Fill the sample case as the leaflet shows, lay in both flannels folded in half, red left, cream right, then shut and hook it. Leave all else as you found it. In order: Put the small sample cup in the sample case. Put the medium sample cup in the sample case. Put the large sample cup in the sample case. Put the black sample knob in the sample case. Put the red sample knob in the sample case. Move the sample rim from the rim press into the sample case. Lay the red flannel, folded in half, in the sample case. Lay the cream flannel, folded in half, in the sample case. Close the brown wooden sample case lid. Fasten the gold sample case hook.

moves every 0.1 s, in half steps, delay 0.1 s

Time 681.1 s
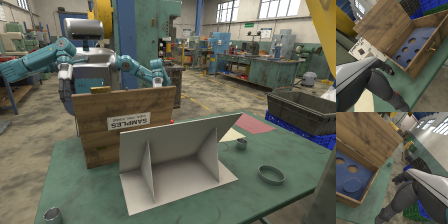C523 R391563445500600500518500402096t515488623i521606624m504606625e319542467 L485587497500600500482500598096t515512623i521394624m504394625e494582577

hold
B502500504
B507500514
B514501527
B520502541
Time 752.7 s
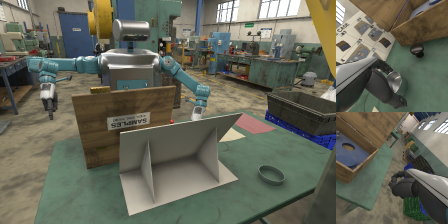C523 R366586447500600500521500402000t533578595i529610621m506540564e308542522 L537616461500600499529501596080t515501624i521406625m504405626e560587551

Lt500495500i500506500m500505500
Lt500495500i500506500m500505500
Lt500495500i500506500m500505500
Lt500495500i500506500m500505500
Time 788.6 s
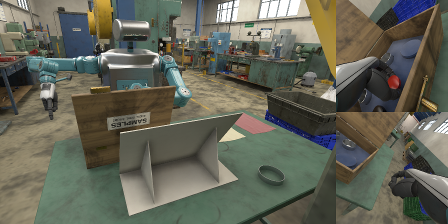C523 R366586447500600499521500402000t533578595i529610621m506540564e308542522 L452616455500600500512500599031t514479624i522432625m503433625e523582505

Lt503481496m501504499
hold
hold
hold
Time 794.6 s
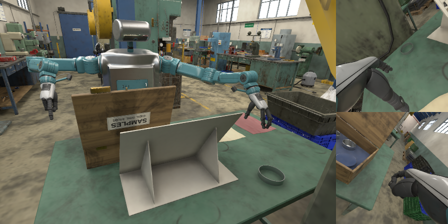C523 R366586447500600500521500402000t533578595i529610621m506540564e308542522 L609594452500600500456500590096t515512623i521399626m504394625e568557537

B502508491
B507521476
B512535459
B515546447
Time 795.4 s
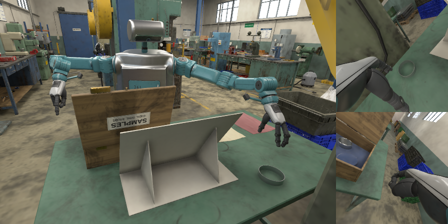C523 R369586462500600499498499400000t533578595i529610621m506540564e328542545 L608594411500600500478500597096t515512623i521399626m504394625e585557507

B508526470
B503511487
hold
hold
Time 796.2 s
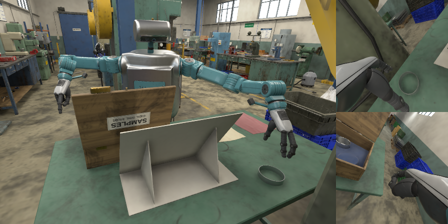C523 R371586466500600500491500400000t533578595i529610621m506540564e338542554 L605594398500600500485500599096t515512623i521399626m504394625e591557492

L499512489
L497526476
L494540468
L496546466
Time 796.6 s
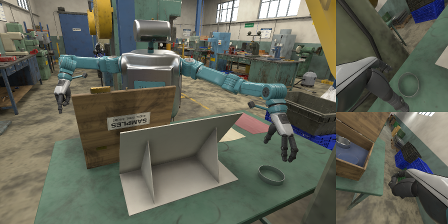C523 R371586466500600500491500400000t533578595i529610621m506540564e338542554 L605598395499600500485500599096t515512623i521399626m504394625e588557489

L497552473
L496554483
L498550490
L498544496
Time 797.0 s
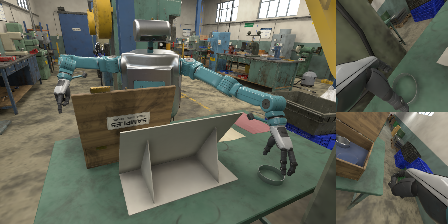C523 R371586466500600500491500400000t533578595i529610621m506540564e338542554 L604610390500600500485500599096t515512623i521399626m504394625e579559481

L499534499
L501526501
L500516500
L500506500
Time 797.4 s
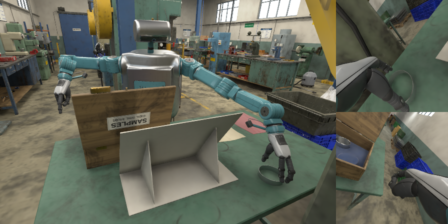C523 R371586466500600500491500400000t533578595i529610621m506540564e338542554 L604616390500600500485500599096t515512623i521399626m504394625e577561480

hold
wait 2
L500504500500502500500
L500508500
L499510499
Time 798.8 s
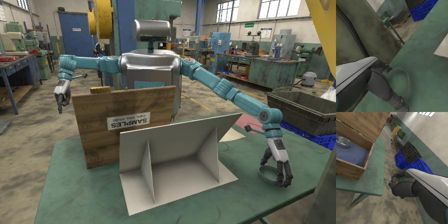C523 R371586466500600500491500400000t533578595i529610621m506540564e338542554 L604620390500600500486500599096t515512623i521398626m504394625e575562479

L500502500i500493498
Li500495498
Li500499500
Lt500498501i500503501m500503500
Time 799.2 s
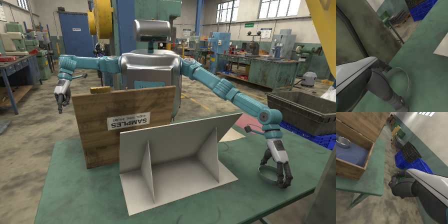C523 R371586466500600500491500400000t533578595i529610621m506540564e338542554 L604621390500600500486500599096t515512623i521394624m504394625e574562478

Lt500496501i500505501m500505500
Lt500495501m500505500
Lt501500500i500506500m500505500
Li500502500m500505500
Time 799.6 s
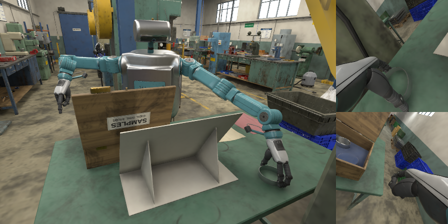C523 R371586466500600500491500400000t533578595i529610621m506540564e338542554 L604621390500600500486500599095t515510623i521400625m504399625e574562478

Li500500501m500505500
Li500499500m500505500
Lm500505500
Lt499497501i500499500m499500500
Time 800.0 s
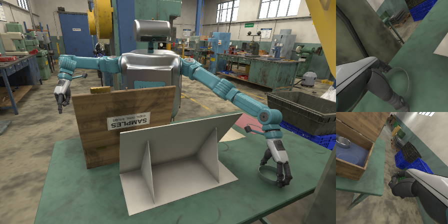C523 R371586466500600500491500400000t533578595i529610621m506540564e338542554 L603621390500600500486500599094t516512623i521401626m504405625e574562478

Lt500488503i500501500m500501500
Li500499500
Li500501500
Li500502500m500502500
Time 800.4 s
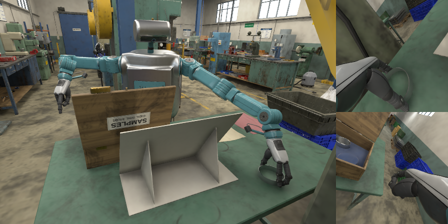C523 R371586466500600500491500400000t533578595i529610621m506540564e338542554 L604621390500600500486500599092t515509624i521400626m504404625e574562478

L501502499501500499500t500491502i500504501m500504500
Lt500490502
Lt500488502i500505501
L500498500t500487503m500504500
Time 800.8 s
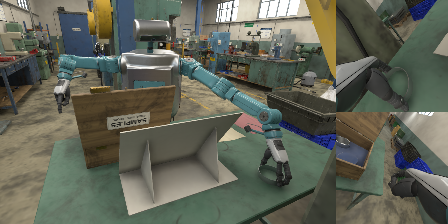C523 R371586466500600500491500400000t533578595i529610621m506540564e338542554 L604621390500600500486500599091t515509624i521401626m504405625e573561477

L500496500t500486503i500505501
L500492500t501484503i500506501m500505500
L497486500
L499484501t501482503i500507501
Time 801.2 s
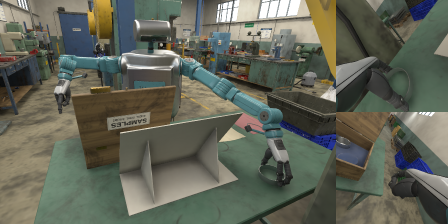C523 R371586466500600500491500400000t533578595i529610621m506540564e338542554 L604620390500600500486500599091t515509624i521401626m504405625e574561478

L501484501t501481503i500508502m500506500
L501488499
Lt501480503i499509502
hold
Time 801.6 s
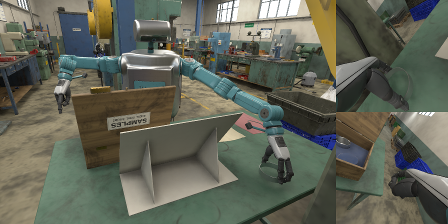C523 R371586466500600500491500400000t533578595i529610621m506540564e338542554 L604617390500600500486500599090t516508624i521401626m504405625e576561479

hold
L498474509
L494448519
L492432539499500501500
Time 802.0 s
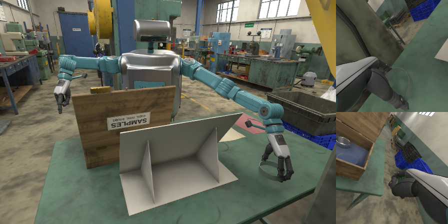C523 R371586466500600500491500400000t533578595i529610621m506540564e338542554 L603612392501600500486500599089t516507624i521401626m504405625e581562484

L484430553499504501500e573492572
L475438566499506501500
L465448574501508501500
L460456577501508501500
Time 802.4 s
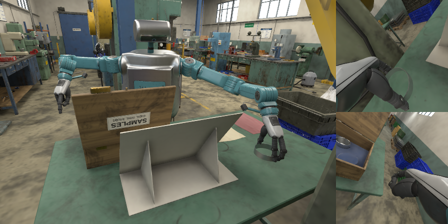C523 R371586466500600500491500400000t533578595i529610621m506540564e338542555 L599600403501600499488501599089t516507624i521401626m504405625e593561496

L457464577501510501500
L454470577501510501500
L448472575500508503500
L441478574500510503500
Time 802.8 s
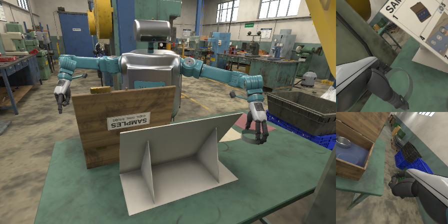C523 R371586466500600500491500400000t533578595i529610621m506540564e338542555 L589592421501600499496501600089t516507624i521401626m504405625e605553515

L435482568503512503500
L426484560503512503500
L419486550501512501500
L414490544501512501500t499481503i500509502m500507500
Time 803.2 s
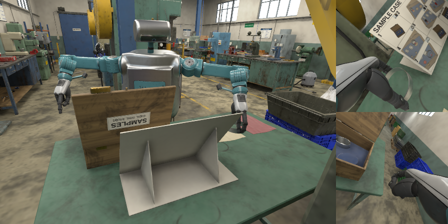C523 R371586466500600500491500400000t533578595i529610621m506540564e338542555 L576589433501600500503500600089t516507624i521401626m504405625e607548522

L411490538501512501500
L410490534500512503500
L409494531499512501500
L409496528500512500500
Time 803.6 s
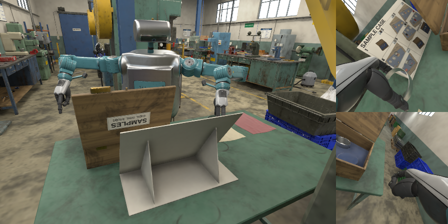C523 R371586466500600500491500400000t533578595i529610621m506540564e338542554 L557587441500600499512501599090t515507624i521401626m504405625e607548521

L409498525501512501500e479532449
L408498521501510501500e473534440
L405498519500508500500
L404498516500506500500
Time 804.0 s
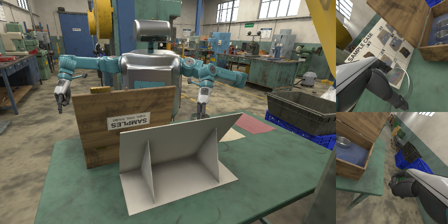C523 R371586466500600500491500400000t533578595i529610621m506540564e338542554 L537587447500600499519501598090t515507624i521401626m504405625e603555511

L406500514
L404500510501504501500
L403500509
L401500507500502500500t501481503i500509502
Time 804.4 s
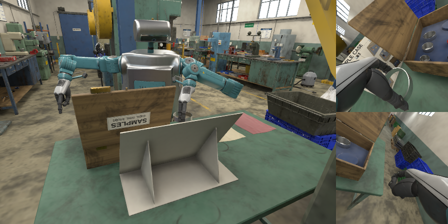C523 R371586466500600500491500400000t533578595i529610621m506540564e338542554 L517587450500600500522500598090t515507624i521401626m504405625e591564494

L403498506500502500500
L402498503500504500500e416494435
L402500500e424466438
L404500496500502500500e422460446
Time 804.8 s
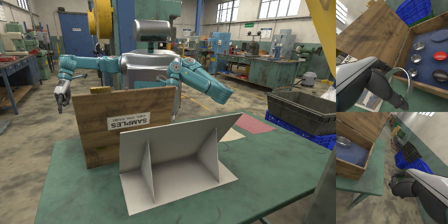C523 R371586466500600500491500400000t533578595i529610621m506540564e338542554 L496586451500600500524500597090t515507624i521401626m504405625e572567479

L403500493500502500500e417472454
L403498490e416470461
L406496487499500501500e415472469
L404496486e411482479
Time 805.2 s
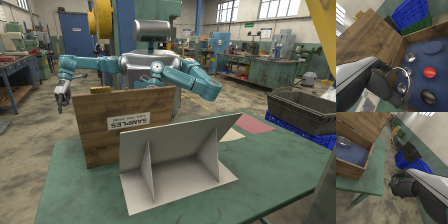C523 R371586466500600500491500400000t533578595i529610621m506540564e338542554 L475586450501600500525500597090t515507624i521401626m504405625e554560469

L403500488e411476484
L404500486499498501500e416466488
L409500484e416474494
L407502486e412488501
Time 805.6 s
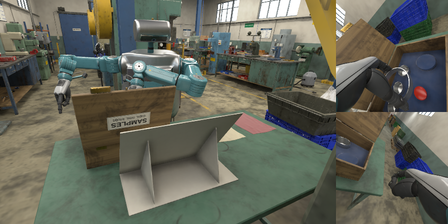C523 R371586466500600500491500400000t533578595i529610621m506540564e338542554 L455586447501600500523500597090t515507624i521401626m504405625e535554465

L406504487500498503500e413480507
L406506485e414460511
L409508482499498501500e416466518
L417526478e420496525
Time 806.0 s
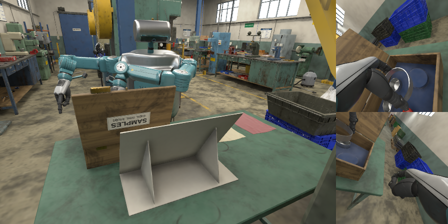C523 R371586466500600500491500400000t533578595i529610621m506540564e338542554 L435587444500600500522500598090t515507624i521401626m504405625e516548466

L428548478e432520527
L457562485e458530519
L485566492e485532508
L500560497
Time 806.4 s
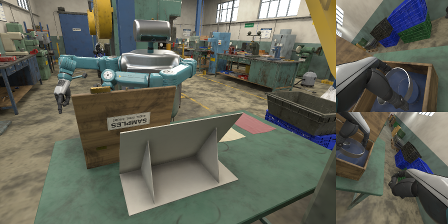C523 R371586466500600500491500400000t533578595i529610621m506540564e338542554 L422598440500600500521500598089t515507624i521401626m504405625e501550472

L501548499
L501526499t501482503
L501508499
hold
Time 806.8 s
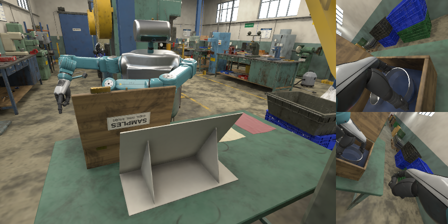C523 R371586466500600500491500400000t533578595i529610621m506540564e338542554 L423606440500600500522500598090t516507624i521401626m504405625e501555472

L500500500
hold
L501504499
L501508499
L503512497
L501512499
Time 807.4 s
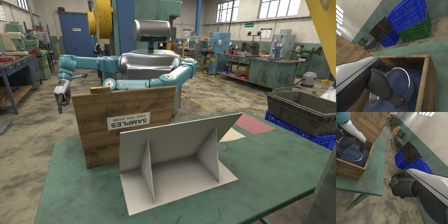C523 R371586466500600500491500400000t533578595i529610621m506540564e338542554 L423607440500600500522501598090t516507624i521401626m504405625e502556472

L500512500
L499510501
L500510500
L499510499
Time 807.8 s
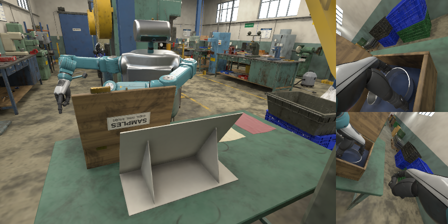C523 R371586466500600500491500400000t533578595i529610621m506540564e338542554 L423609440500600500522500598090t516507624i521401626m504405625e502557473

L500510497
L500510500
L500508500
L500510500
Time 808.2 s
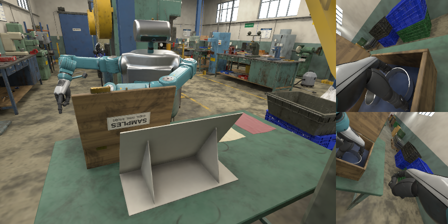C523 R371586466500600500491500400000t533578595i529610621m506540564e338542554 L423612440500600500522500598090t516508624i521401626m504405625e501559473

L499512499
L500512497
L500496497500500500500
hold
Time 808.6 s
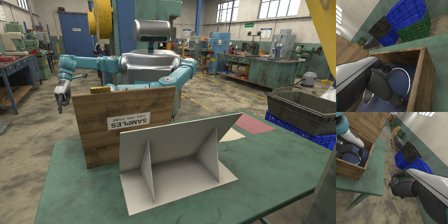C523 R371586466500600500491500400000t533578595i529610621m506540564e338542554 L423613440500600500522500598090t516508624i521402627m504405625e501559473

hold
hold
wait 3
L499498499499502499500
L500500500
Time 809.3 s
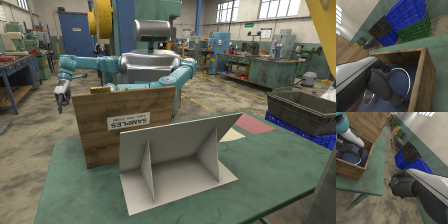C523 R371586466500600500491500400000t533578595i529610621m506540564e338542554 L423613440500600500522500598089t516508624i521402627m504405625e501559473

L500502500497500500500
L501506499
L501508499t500481503i500507501
L500508500
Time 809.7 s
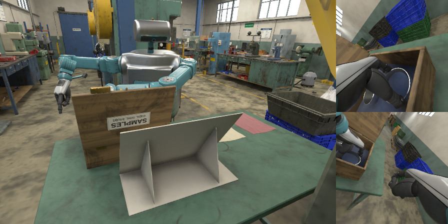C523 R371586466500600500491500400000t533578595i529610621m506540564e338542554 L423613440500600499522501597089t516508624i521402627m504405625e501559473

L500508500
L499508501
L499510501
L499512501
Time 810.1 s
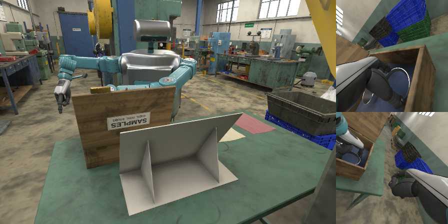C523 R371586466500600500491500400000t533578595i529610621m506540564e338542554 L423614440500600499522501598090t516509624i521402626m504406625e501560473

L500500500
hold
hold
hold
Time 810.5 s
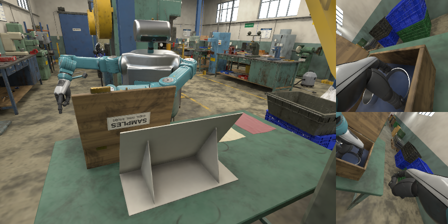C523 R371586466500600500491500400000t533578595i529610621m506540564e338542554 L423614440500600499522501598090t516509624i521402627m504406625e501560473

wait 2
L499502501t500489502i500504501m500503500
Lt500498500i500501500m500501500
Lt500501500i500499500m500499500
Lt500501500i500498500m500498500
Lt500501500m500497500
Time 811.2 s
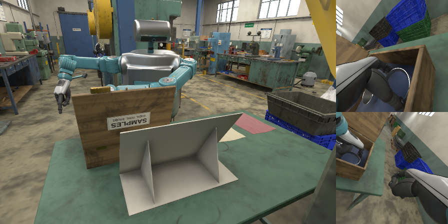C523 R371586466500600500491500400000t533578595i529610621m506540564e338542554 L423614440500600499522501598093t515511623i521402627m504405625e501560473

Lt500501500m500497500
Lt500502500i500497499m500492500
Lt500501500i500494498m500491500
Li501492498
hold
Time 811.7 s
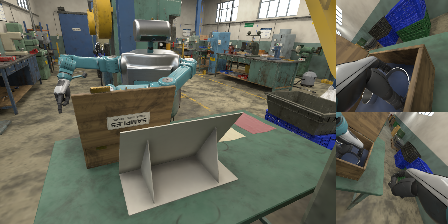C523 R371586466500600500491500400000t533578595i529610621m506540564e338542554 L423614440500600499522501598096t515514622i521400626m504397626e501560473

Li500496499
hold
hold
Lt500499500
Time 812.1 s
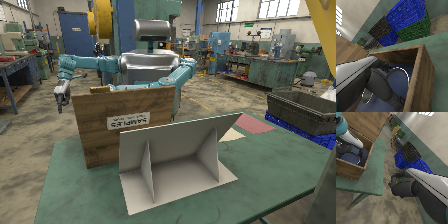C523 R371586466500600500491500400000t533578595i529610621m506540564e338542554 L423614440500600499522501597096t515513623i521394624m504394626e501560473

hold
L500492500
L500474500
L500456500503500500500
L501440501
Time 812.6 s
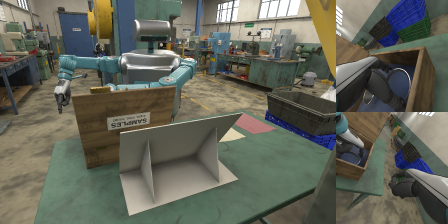C523 R371586466500600500491500400000t533578595i529610621m506540564e338542554 L423612440500600499522501597096t516512623i521395625m504394626e501559473

L507434501
L518432501e521460486
L533436500t500499501i500501500m500502500e533454481
L544446502500504500500e547460478
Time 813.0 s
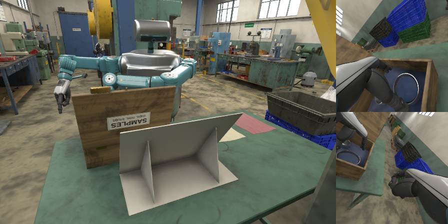C523 R371586466500600500491500400000t533578595i529610621m506540564e338542555 L424598440500600500522500598096t515512623i521395625m504394626e503552471

L554460503500508500500t500495502i500503501m500504500e561468477
L561472504500510500500i500499500m500499500e570478480
L568480505501512499500t500491502i500499500m500501500e577488484
L570486507501512499500t500496500m500503500e579496488
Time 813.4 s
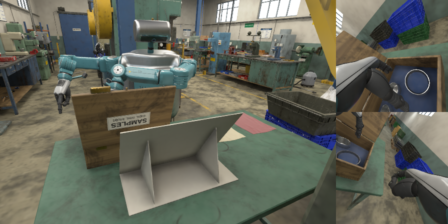C523 R371586466500600500491500400000t533578595i529610621m506540564e338542555 L435589441500600499527501596095t516508624i521400626m504397626e516545466

L564490507501510499500t500497500i500502500e572498492
L557494509503508500500t500498499i500502500m500504500e564500496
L548496506501506499500t499497500i500505500m500505500e555500499
L540498504500506500500i501503499e543500501
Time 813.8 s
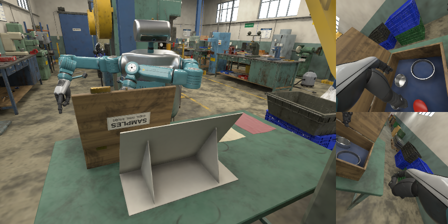C523 R371586466500600500491500400000t533578595i529610621m506540564e338542555 L451587442500600500535500594085t516502625i520404627m504400625e534545464

L529500504m500505500
L514500502t500496500i500493498m501500500
L503500500501500499500t500501500m500501500
Li500498499
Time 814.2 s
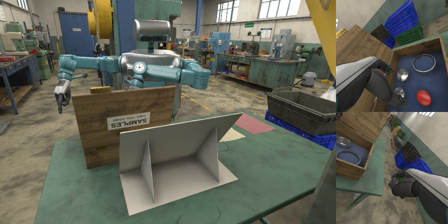C523 R371586466500600500491500400000t533578595i529610621m506540564e338542555 L456586443500600500537500593080t515499625i521403626m504404625e538545464

L500500500t500495501i500506501m500503500
Rt500499501i499499500 Lt501486501i500511501m500505500
Rt499489512i498499501m500498508 Lt501481500i500512501m500507500
Rt495464528i495498502m500506535
